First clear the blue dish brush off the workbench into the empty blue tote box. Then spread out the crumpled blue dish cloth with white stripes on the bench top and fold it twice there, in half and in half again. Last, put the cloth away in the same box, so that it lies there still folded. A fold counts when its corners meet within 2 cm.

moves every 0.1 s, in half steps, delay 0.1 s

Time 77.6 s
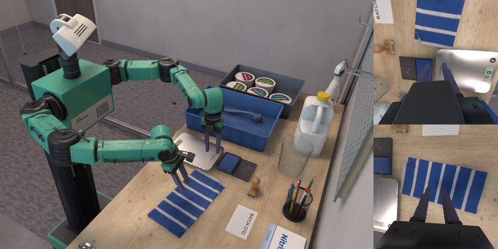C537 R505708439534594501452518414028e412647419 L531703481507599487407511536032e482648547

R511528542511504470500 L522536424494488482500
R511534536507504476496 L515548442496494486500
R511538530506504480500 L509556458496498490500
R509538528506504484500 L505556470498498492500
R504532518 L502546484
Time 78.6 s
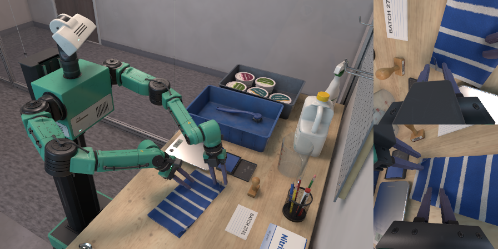C537 R511721453564577507457543420019e410654416 L540722457524596483407527524032e474659522

hold
hold
L496502504500500498500
L500502502500500496500
L508500502498500494500
L514498500498500490500
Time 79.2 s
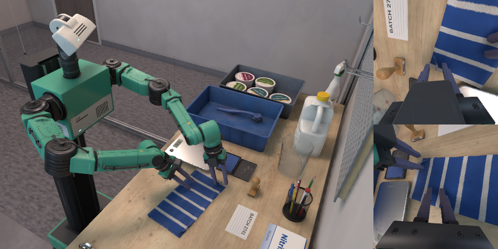C537 R511721453564576507457543420019e410655416 L540722457525595483407529524032e474659522

L514494500498500490500
L512494500498500490500
L510498502498500490500
L510504502498500490500
L512504502498500490500
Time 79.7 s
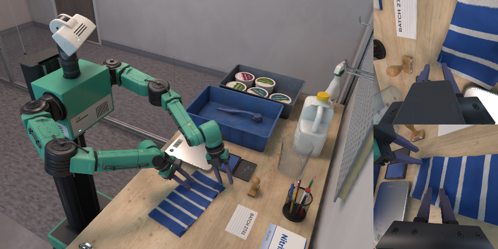C537 R511721453564576507457543420019e410655416 L545721456533592481410537523032e474660522

L512500500498500490500
L510496500498500490500
L504488502
L488472504500500502500
L472462507502500510500e502472498
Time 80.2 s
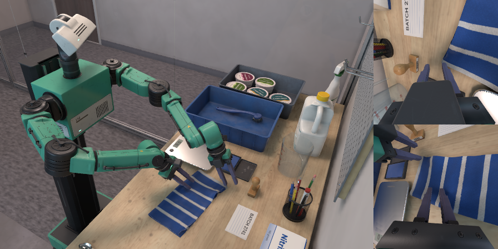C537 R511721453564576507457543420019e410655416 L550720455540589480413544523032e474660522

L472468507502500512500
L478480504502500508500
L484492504
L490498504500500502500
hold
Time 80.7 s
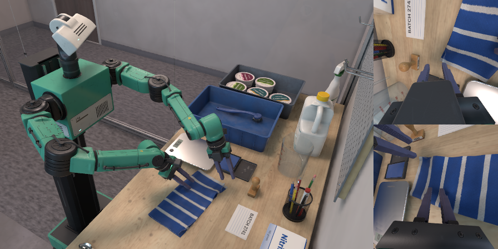C537 R511721453564576507457543420019e410654416 L546713456534592481410538523032e474655523

hold
hold
hold
L492502506
L490502506
hold
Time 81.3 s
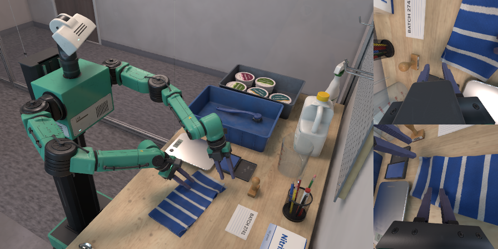C537 R511721453564576507457543420019e410654416 L546713456533592481410537523032e474655523

hold
hold
R494506498 L492496508502502502500
R494498498500500504504 L490488516504504504500
R494484496500500506500 L487474528506506508500
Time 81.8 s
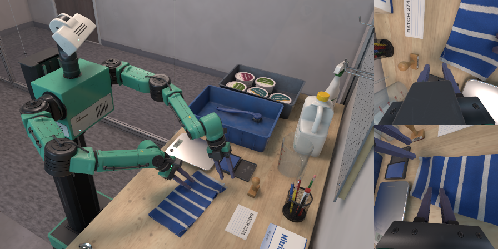C537 R511721453564576507457543420019e410654416 L546713456533593481410537523032e475655523

R496468492498500510509 L481462544508508514500
R494464482496500516500 L471462561508508516500
R495466472492502522505 L460470573508510516500
R495470462489504526500 L454478583508510518500
R495472456487504528505 L450484587508510518503e516484578
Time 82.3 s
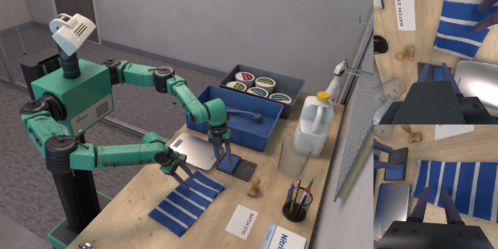C537 R510714449554584504452535419034e412651418 L541704469521597486409525533032e479650535

R495474454489504530500 L448486585508510518500e508482574
R493472454489504530506 L448486585508510520500
R493472454487504530500 L448486585508510520500
R493472456487504530500 L450486581508510520500
R491480468490504522500 L461490561506508516500
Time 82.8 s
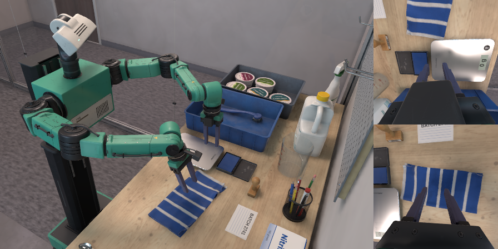C537 R510706437528596493443511419045e421646427 L529700492505599491410508542035e482646558

R492490482494502512500 L475494537504506510500
R492498488496502504500 L486498514
L492500502
hold
hold
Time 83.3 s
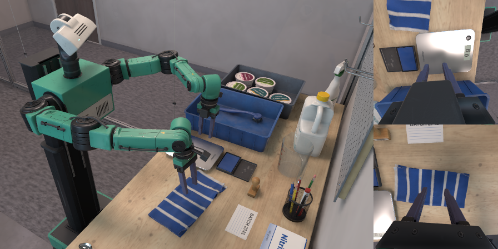C537 R509703432516598488440500420045e426646434 L524698501497600494411500546035e481646565

L496502502
hold
R492500500
R492500500 L498502498
hold
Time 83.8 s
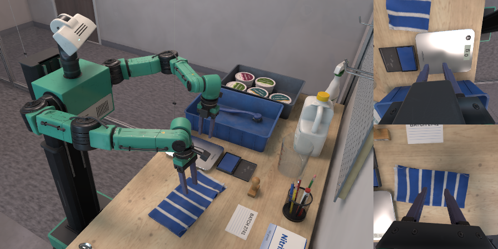C537 R509703433516598488440500420045e426645434 L524698501497600494411500546035e481646565

hold
L496500500
hold
R492510504
R492526508500498502500
R492552512
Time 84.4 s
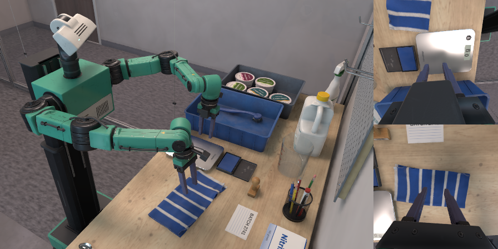C537 R509704433516598488440500420045e426646434 L525698501497600494411500546035e481646564

R492582522502498504500
R490588522504498504500
R490572514
R492548506
R492528502
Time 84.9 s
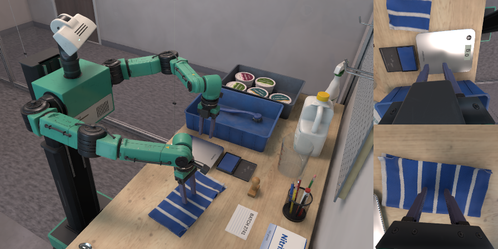C537 R509723438513599490442499419045e428654437 L525698501497600494411500546035e481646564

R492514500
R492516500500500500490
R492516498500500502490
R492516498500500502490
R492516498500500502490
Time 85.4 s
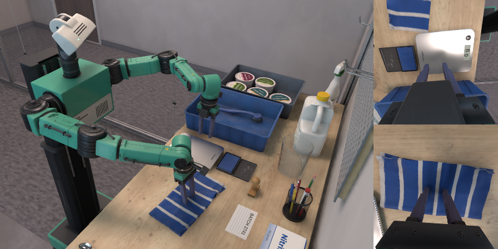C537 R509724438514598490442500419035e428656437 L524698501497600494411500546035e481646564

R492516498500500502490
R492516498500500500490
R492516498500500500490
R492516498500498502492
R492516498500498502492
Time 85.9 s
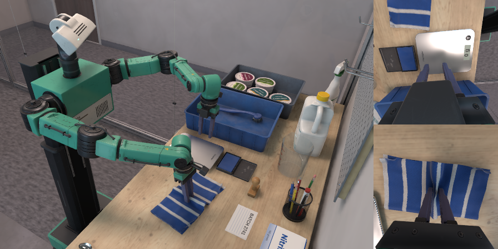C537 R509724438514598490441500419009e428656437 L524698501497600494411500546035e481646564

hold
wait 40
R492510498
R492500498
R492478496
R492446494500500500497
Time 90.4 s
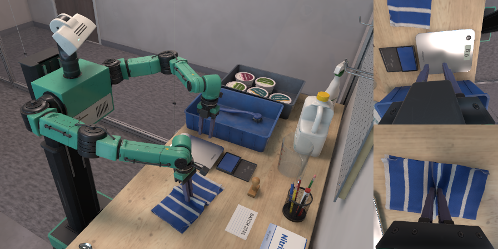C537 R509724438514599490442500418008e428656437 L525698501497600494411500546035e481646564

R486424494500500500497
R476422495
R464430489
R448440483500498500500
R432450477500494500500
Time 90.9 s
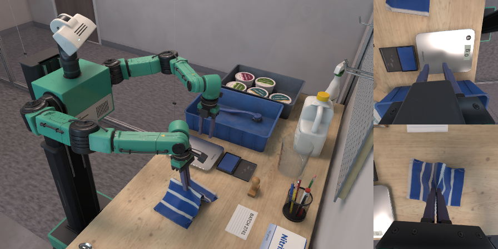C537 R505706436514598490442500418003e424646431 L525698501497600494411500546035e481646564

R423456476500494500500
R421460476502494502500
R421462476502494502500
R421462476500494502500e443480467
R421462476500494502500e445480473
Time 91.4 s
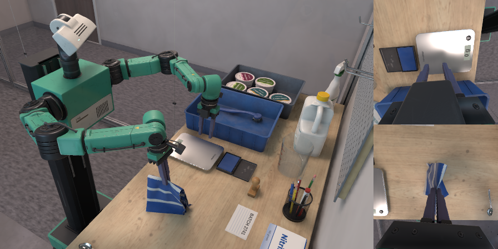C537 R487693430516598490447500415003e406639416 L524698501496600494411500546035e481646564

R421462474500494504500
R421462474502494504500
R434470479502494502500
R454482485
R474490493
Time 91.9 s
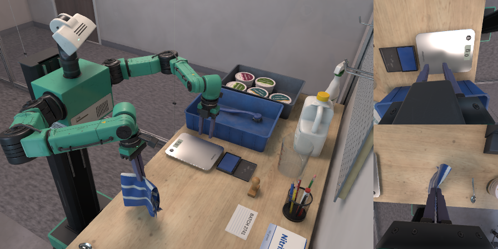C537 R469684424516598491451500413003e388636409 L525698501496600494411500546035e481646564

hold
R496502498
hold
hold
hold
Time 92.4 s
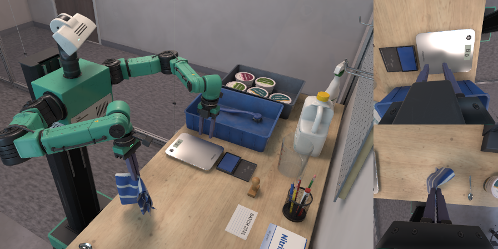C537 R465682423515598492452500412003e386636408 L525698501496600494411500546035e481646564

hold
R498502498
hold
hold
hold
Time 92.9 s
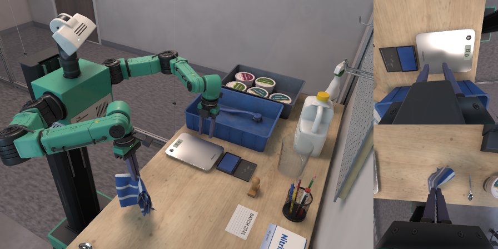C537 R465682423515599492452500412003e386636408 L525698501497600494411500546035e481646564

hold
hold
hold
hold
hold
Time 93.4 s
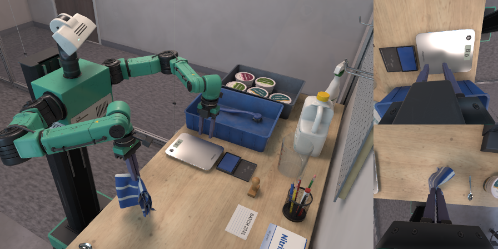C537 R465682423515599492452500412003e386636408 L525698501497600494411500546035e481646564

hold
hold
hold
hold
hold
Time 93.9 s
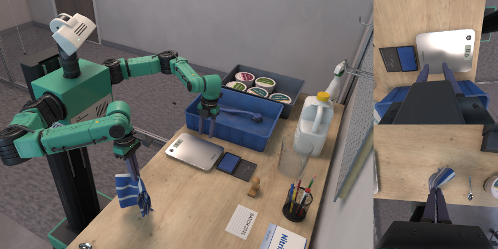C537 R465682423515599492452500412003e386636408 L525698501497600494411500546035e481646564

hold
hold
hold
hold
hold
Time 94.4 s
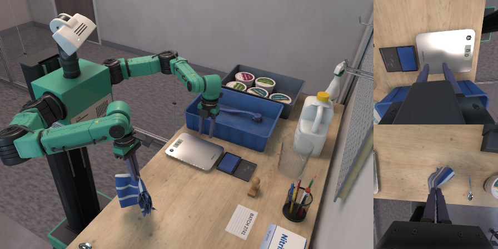C537 R465682423515599492452500412003e386636408 L525698501497600494411500546035e481646564

hold
hold
hold
hold
hold
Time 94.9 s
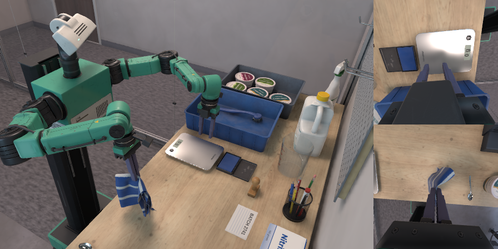C537 R465682423515599492452500412003e386636408 L525698501497600494411500546035e481646564

hold
hold
hold
hold
hold
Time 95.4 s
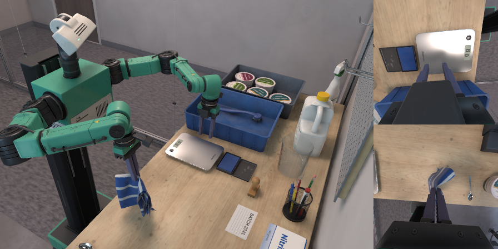C537 R465682423515599492452500412003e386636408 L525698501497600494411500546035e481646564

hold
hold
hold
hold
hold
